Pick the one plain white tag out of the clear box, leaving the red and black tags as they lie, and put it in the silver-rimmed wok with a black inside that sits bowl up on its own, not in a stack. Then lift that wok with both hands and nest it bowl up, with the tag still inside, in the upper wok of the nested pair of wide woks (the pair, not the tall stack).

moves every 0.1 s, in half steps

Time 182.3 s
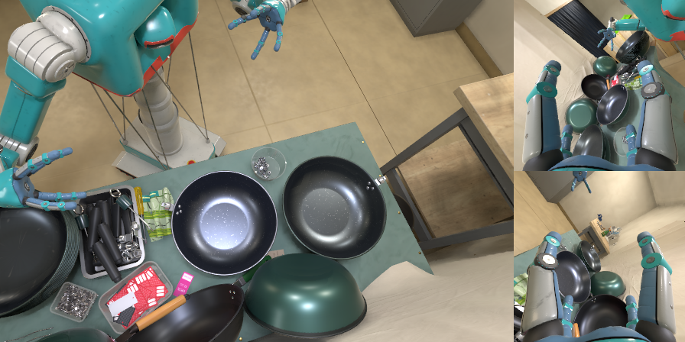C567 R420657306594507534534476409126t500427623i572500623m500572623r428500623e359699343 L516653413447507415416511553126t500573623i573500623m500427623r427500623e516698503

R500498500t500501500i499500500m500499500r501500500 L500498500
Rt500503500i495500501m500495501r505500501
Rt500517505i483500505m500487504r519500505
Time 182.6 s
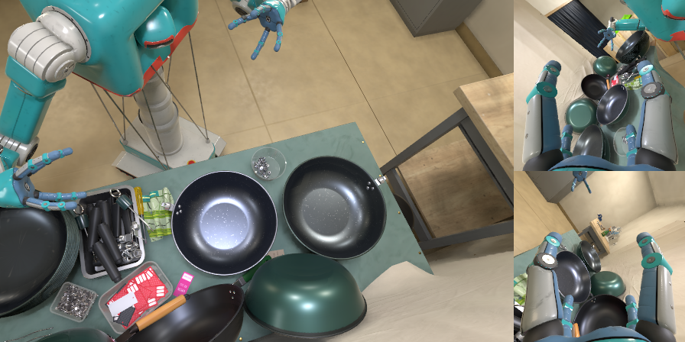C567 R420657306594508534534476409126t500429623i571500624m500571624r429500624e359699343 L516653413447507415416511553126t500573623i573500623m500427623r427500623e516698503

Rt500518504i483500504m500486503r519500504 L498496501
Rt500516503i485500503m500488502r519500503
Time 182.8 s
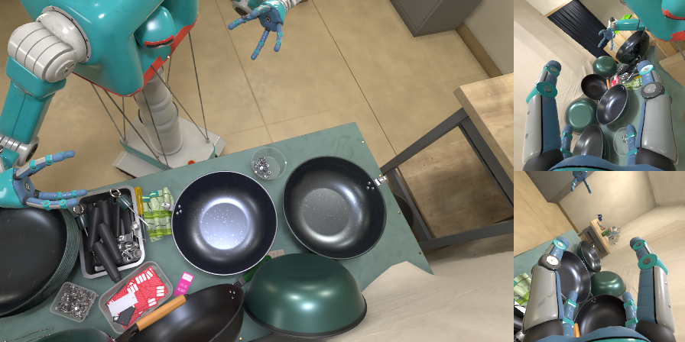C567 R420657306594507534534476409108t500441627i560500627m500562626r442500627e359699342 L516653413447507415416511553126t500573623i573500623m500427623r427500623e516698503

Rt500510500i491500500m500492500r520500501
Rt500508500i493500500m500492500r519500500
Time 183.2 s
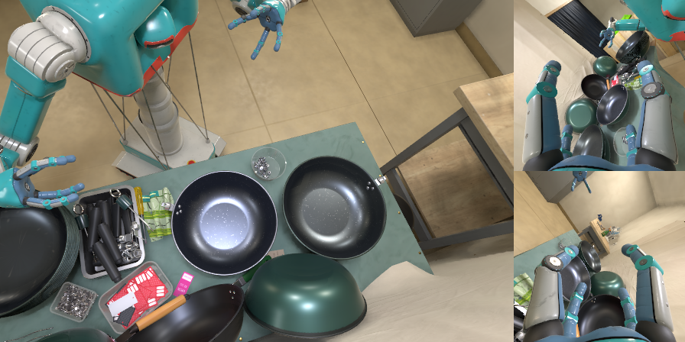C567 R420657306594507534534476409085t500454627i549500627m500551626r464500628e359699342 L515653413447507415416511553126t500573623i573500623m500427623r427500623e516698503

Rt500510497i494500499m500494499r519500496
Rt500508496i494500498m500494498r518500494
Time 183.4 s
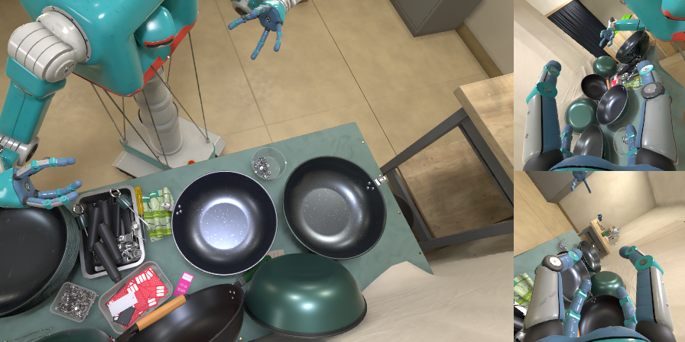C567 R420657306594507534534476409074t500460625i545500626m500547626r476500626e359699342 L515653413447507415416511553126t500573623i573500623m500427623r427500623e516698503

Rt500505498i494500498m500494498r517500493
Ri495500498m500494498r517500492
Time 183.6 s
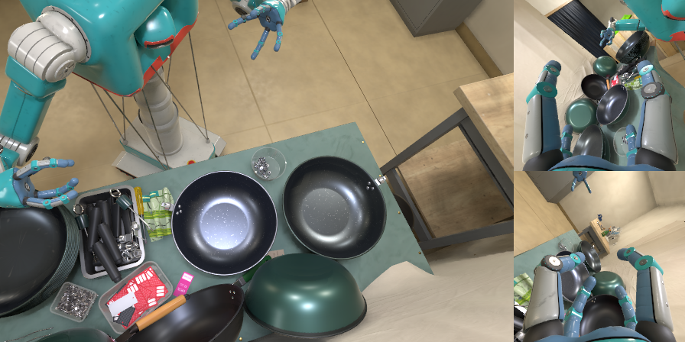C567 R420657306594508534534476409066t500464623i541500625m500543625r486500622e359699342 L515653413447507415416511553126t500573623i573500623m500427623r427500623e516698503

Ri495500498r516500491
Rr515500490
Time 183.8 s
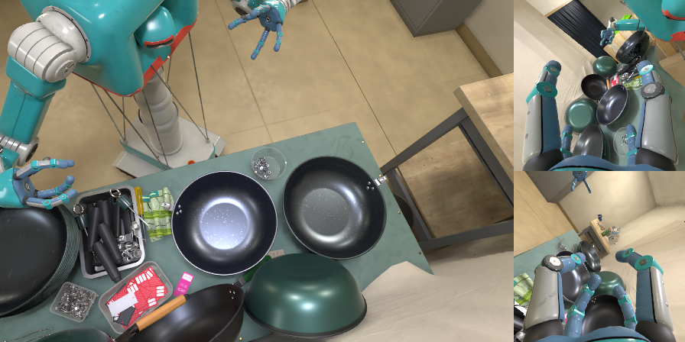C567 R420657306594508534534476409062t500465623i538500624m500540624r496500617e359699342 L515653413447507415416511553126t500573623i573500623m500427623r427500623e516698503

R498496501r514500489
R498494501r513500488
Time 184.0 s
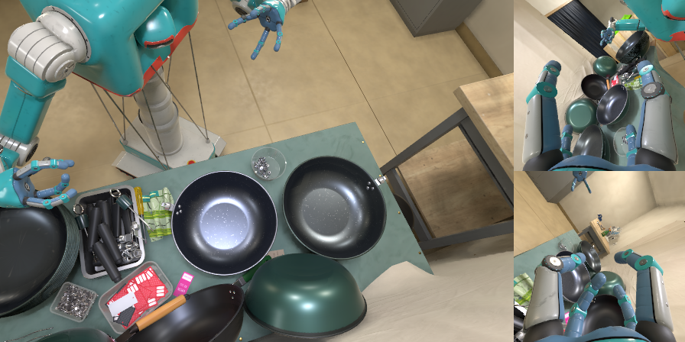C567 R420657306594507534534476409062t500465623i536500623m500540623r505500611e359699342 L515653413447507415416511553126t500573623i573500623m500427623r427500623e516698503

R498494501r512500487
Rr509500488
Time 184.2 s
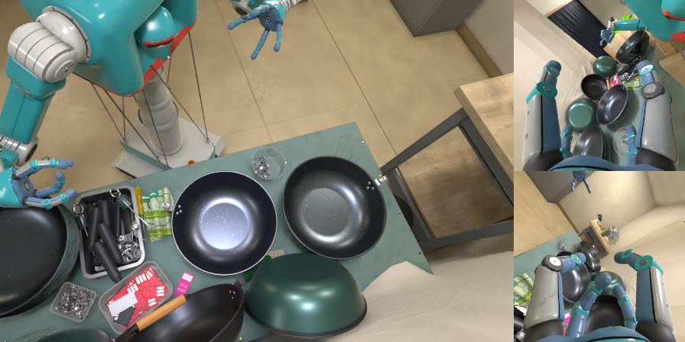C567 R420657306594507534534476409062t500465623i536500623m500540623r512500603e359699342 L515653413447507415416511553126t500573623i573500623m500427623r427500623e516698503

Rr506500490
Rr503500492
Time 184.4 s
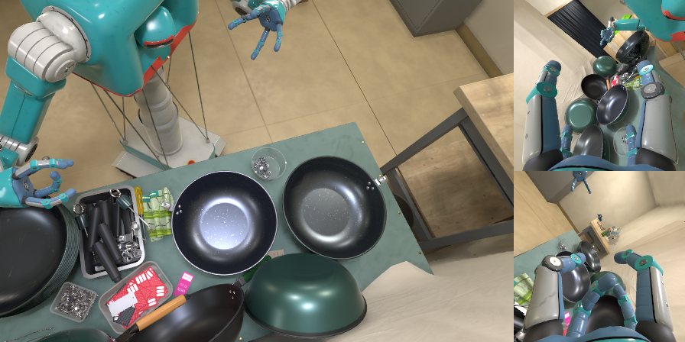C567 R420657306594507534534476409062t500465623i536500623m500540623r517500596e359699342 L515653413447507415416511553126t500573623i573500623m500427623r427500623e516698503

Rr502500493
R504498498503500501500r501500494
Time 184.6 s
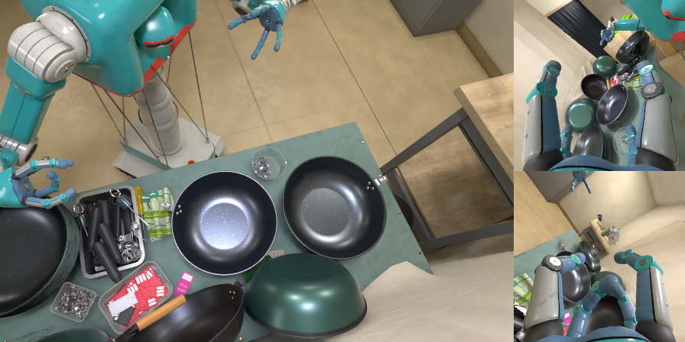C567 R420657306594508534534476409061t500465623i536500623m500540623r518500592e359699342 L515653413447507415416511553126t500573623i573500623m500427623r427500623e516698503

R513500490508500508500r500500494
R528504479515502515500r500500494
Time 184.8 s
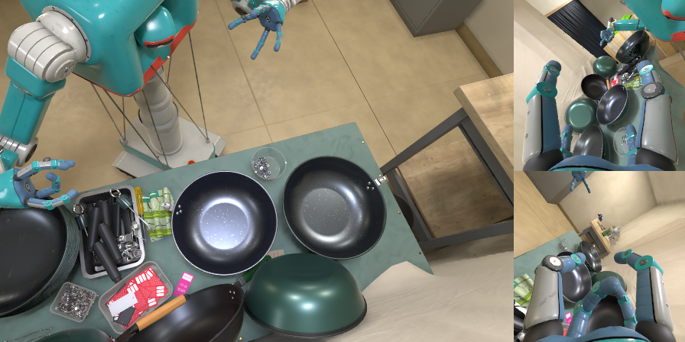C567 R421657306594508534535478409061t500465623i536500623m500540623r519500589e359698341 L515653413447507415416511553126t500573623i573500623m500427623r427500623e516698503

R543510470523504523500r499500494
R556516464530508528500r499500495
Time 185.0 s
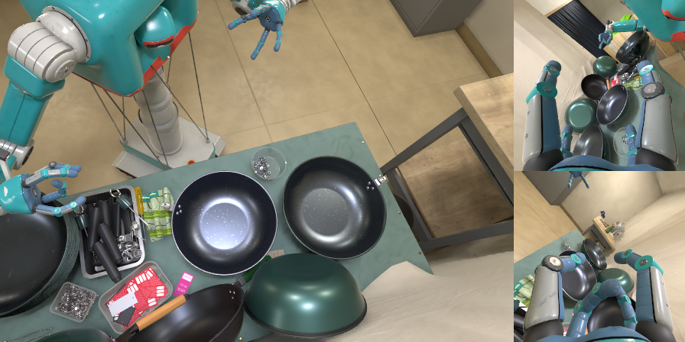C567 R426658302593513534535490407061t500465623i536500623m500540623r518500584e359696338 L515653413447507415416511553126t500573623i573500623m500427623r427500623e516698503

R566524457535510535500r499500495
R576536453538514542500
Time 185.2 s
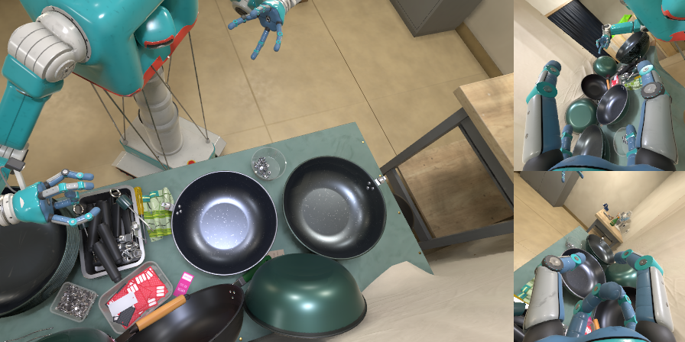C567 R433661298592521533532506406061t500465623i536500623m500540623r518500581e359693333 L515653413447507415416511553126t500573623i573500623m500427623r427500623e516698503

R579548452539520548500e496448441
R578562450538528555500e495438439
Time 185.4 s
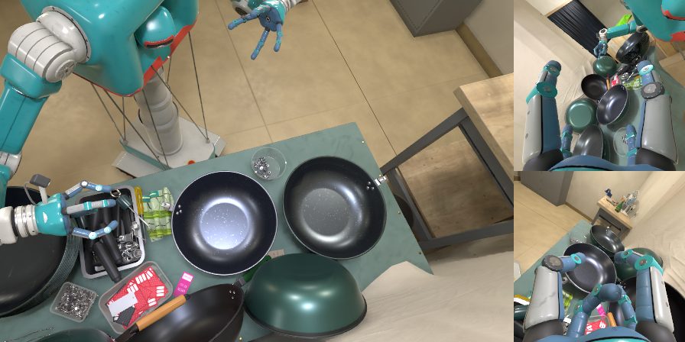C567 R442667293589532531523525406061t500465623i536500623m500540623r517500579e358687326 L516653413447507415416511553126t500573623i573500623m500427623r427500623e516698503

R573576448533534560500e499432439
R561586445527540560500e505430441
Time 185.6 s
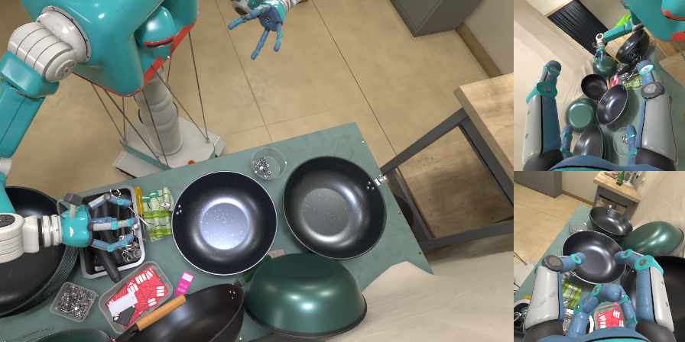C567 R450676287584548526505540409061t500465623i536500623m500540623r517500579e359680319 L515653413447507415416511553126t500573623i573500623m500427623r427500623e516698503

R544594441520546559500e508426444
R525598439513550558500e510422448
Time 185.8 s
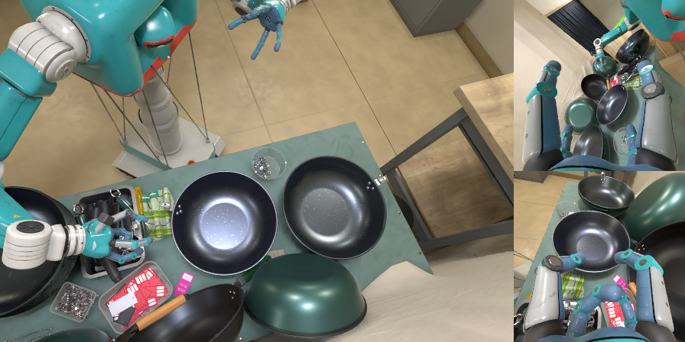C567 R455687280575564518481546413061t500465623i536500623m500540623r517500579e360672313 L516653413447507415416511553126t500573623i573500623m500427623r427500623e516698503

R504594435504550553500e512420453
R484586430495550548500e516418458
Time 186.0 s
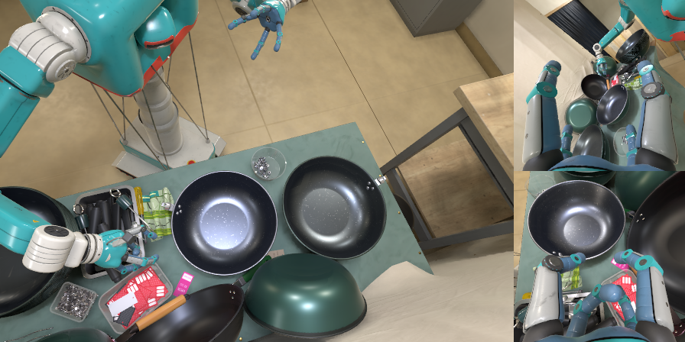C567 R455698273562578507457542420061t500465623i536500623m500540623r517500579e361664308 L516653413447507415416511553126t500573623i573500623m500427623r427500623e516698503

R468572427488548542500e516422467
R457556427483544536500e516428473
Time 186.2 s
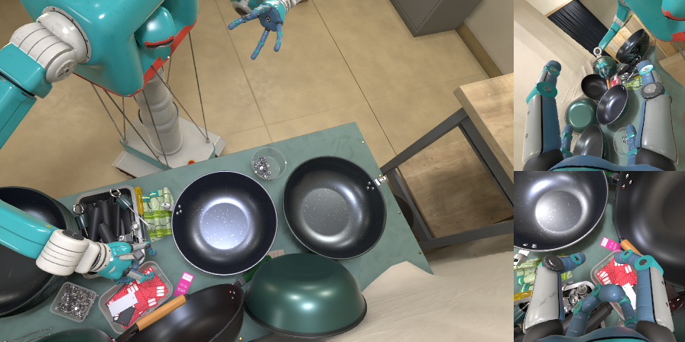C567 R452707265549587494437530428061t500465623i536500623m500540623r517500579e363655304 L516653413447507415416511553126t500573623i573500623m500427623r427500623e516698503

R449542429480540529500e515434480
R447528436480532524500e513442485
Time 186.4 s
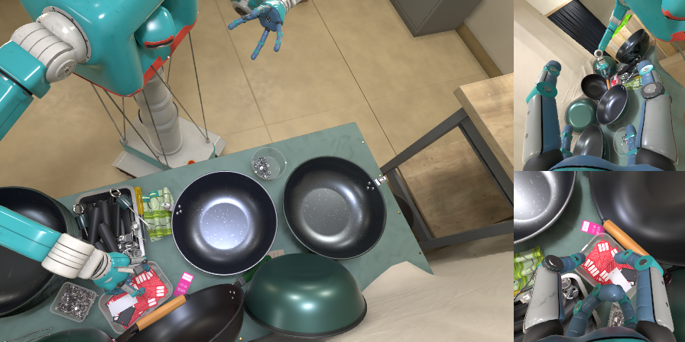C567 R446712257537591481425517437061t500465623i536500623m500540623r517500579e365648302 L516653413447507415416511553126t500573623i573500623m500427623r427500623e516698503

R451516443482526519500e516446486
R460508454484520514500e514456492
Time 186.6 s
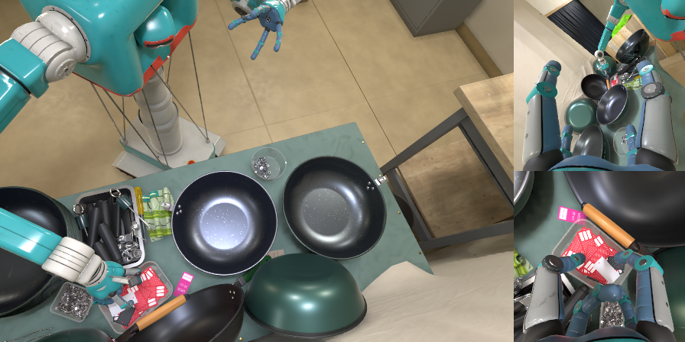C567 R441714251528592472418508444061t500465623i536500623m500540623r517500579e366643300 L515654413447507415416511553126t500573623i573500623m500427623r427500623e516698503

R469500465486514508500e507472495
R478498479492508506500e502482499
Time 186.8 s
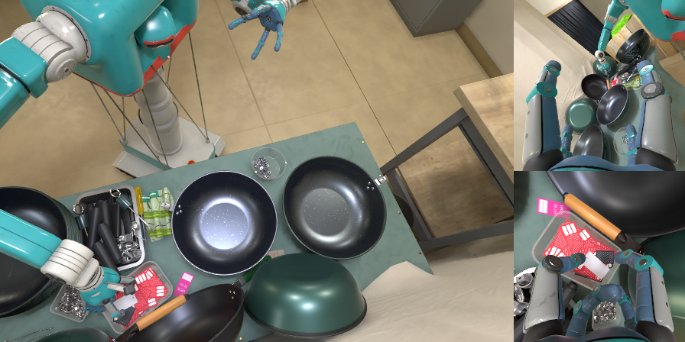C567 R437715246523591465415502448061t500465623i536500623m500540623r517500579e367639300 L516653413447507415416511553126t500573623i573500623m500427623r427500623e516698503

R488500492
hold
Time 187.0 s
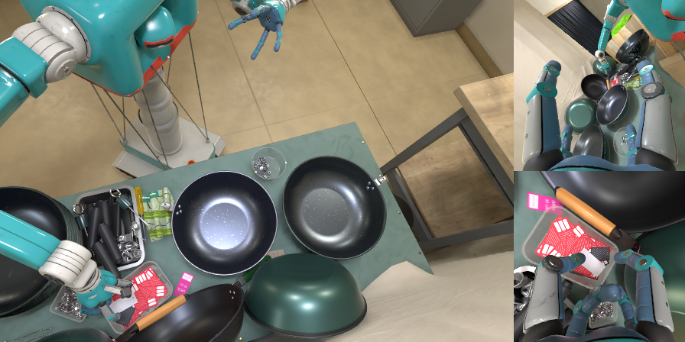C567 R436715245521591464414500449061t500465623i536500623m500540623r517500579e368638299 L515653413447507415416511553126t500573623i573500623m500427623r427500623e516698503

hold
hold
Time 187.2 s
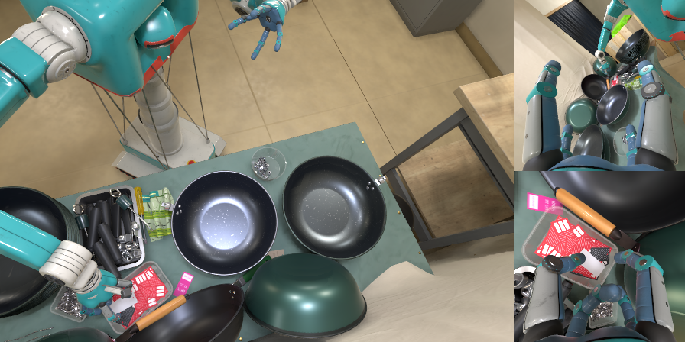C567 R436715245521591464414500449061t500465623i536500623m500540623r517500579e368638299 L516653413447507415416511553126t500573623i573500623m500427623r427500623e516698503

R499514503
R499530507499500498500
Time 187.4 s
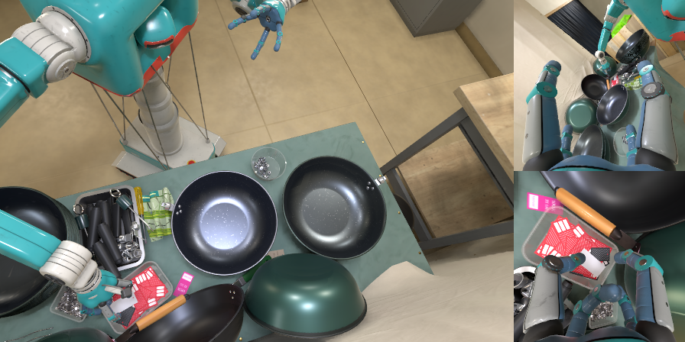C567 R436716245521591464414500449061t500465623i536500623m500540623r517500579e368640299 L516653413447507415416511553126t500573623i573500623m500427623r427500623e516698503

R497532508
R498524505
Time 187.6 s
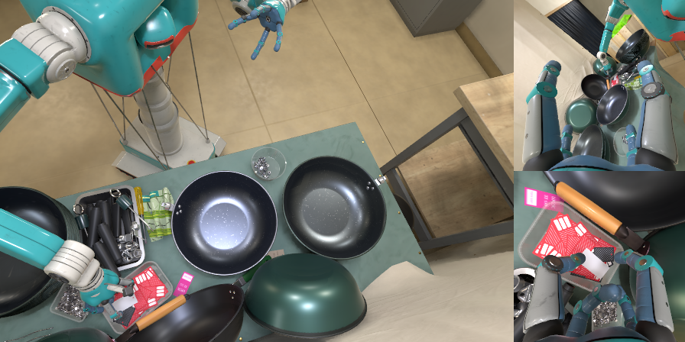C567 R436720246522591464414500449061t500465623i536500623m500540623r517500579e367643300 L516653413447507415416511553126t500573623i573500623m500427623r427500623e516698503

R499512503
hold
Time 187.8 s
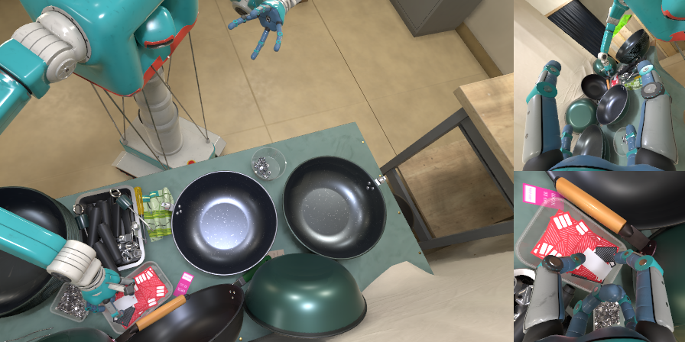C567 R436722246522591464414500449061t500465623i536500623m500540623r517500579e367644300 L516653413447507415416511553126t500573623i573500623m500427623r427500623e516698503

hold
hold
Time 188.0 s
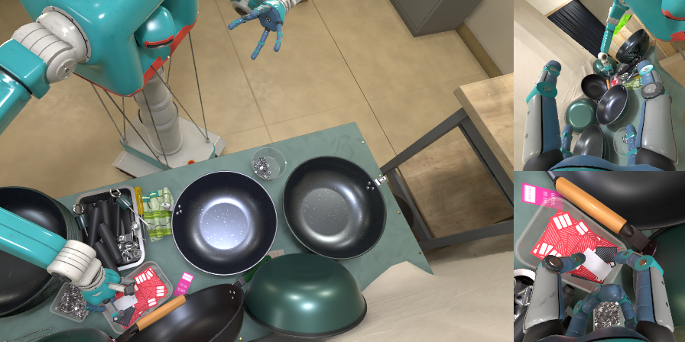C567 R436722246522591464414500449061t500465623i536500623m500540623r517500579e367644300 L516653413447507415416511553126t500573623i573500623m500427623r427500623e516698503

R500514496
R501530493500498500500
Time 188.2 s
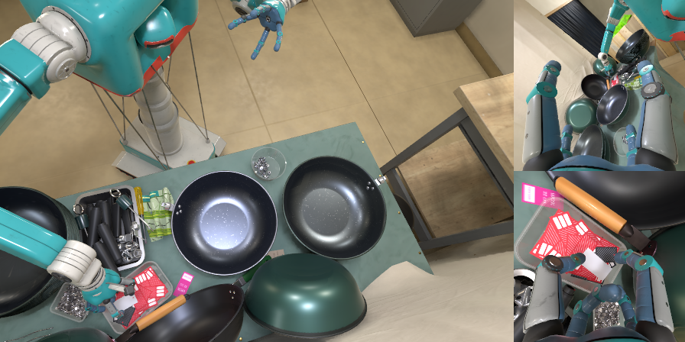C567 R436723246522590464414500449061t500465623i536500623m500540623r517500579e368646300 L516653413447507415416511553126t500573623i573500623m500427623r427500623e516698503

R503538492501496497500
R503538492
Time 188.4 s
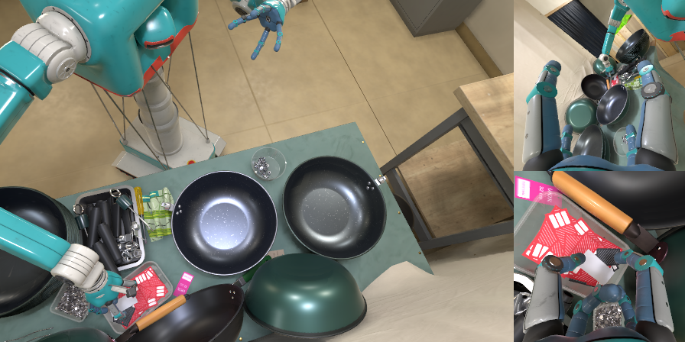C567 R436728245523591464415501448061t500465623i536500623m500540623r517500579e368650300 L516653413447507415416511553126t500573623i573500623m500427623r427500623e516698503

R500532496
R499522498
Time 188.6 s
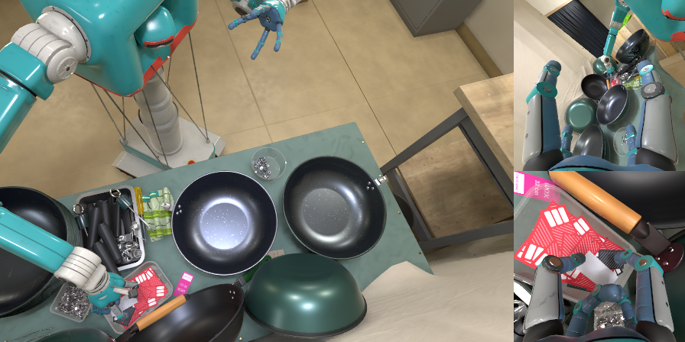C567 R436732245523591465415502448061t500465623i536500623m500540623r517500579e369653300 L516653413447507415416511553126t500573623i573500623m500427623r427500623e516698503

R500510500
hold
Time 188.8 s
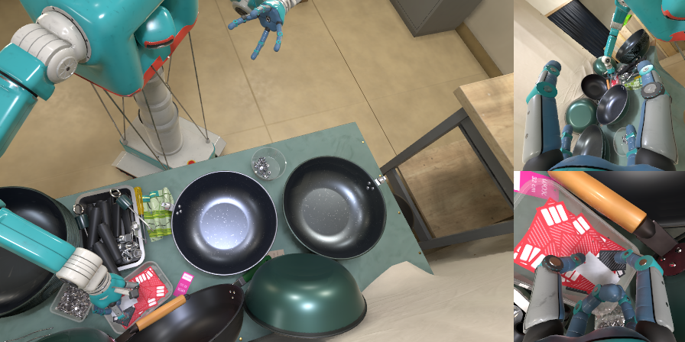C567 R436734244524590465415502448061t500465623i536500623m500540623r517500579e370655300 L516653413447507415416511553126t500573623i573500623m500427623r427500623e516698503

hold
R498496501
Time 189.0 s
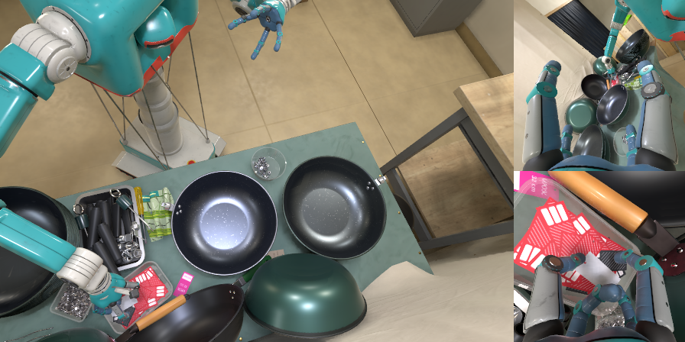C567 R437734245524590464415502448061t500465623i536500623m500540623r517500579e370655300 L516653413447507415416511553126t500573623i573500623m500427623r427500623e516698503

hold
hold
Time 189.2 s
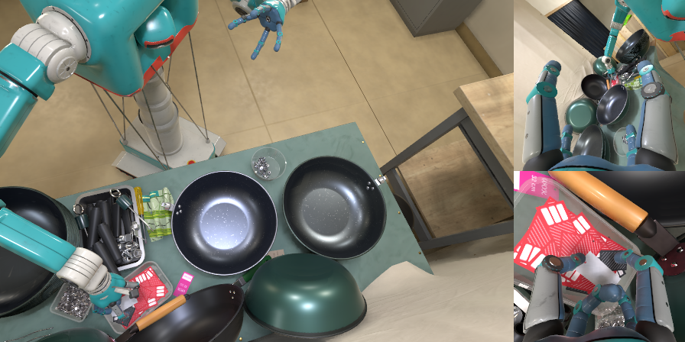C567 R436734245524590464415502448061t500465623i536500623m500540623r517500579e369655300 L516653413447507415416511553126t500573623i573500623m500427623r427500623e516698503

hold
hold
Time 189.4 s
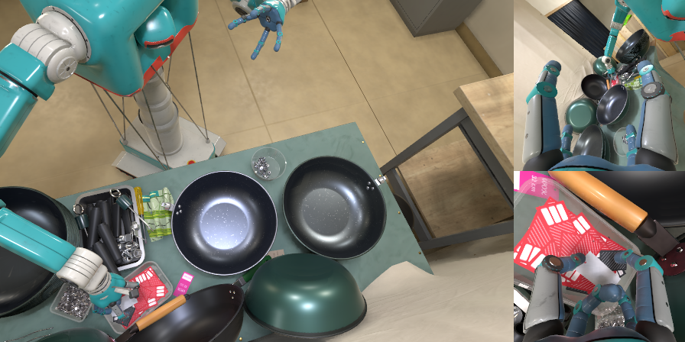C567 R436734245524590464415502448061t500465623i536500623m500540623r517500579e369655300 L516653413447507415416511553126t500573623i573500623m500427623r427500623e516698503

hold
hold
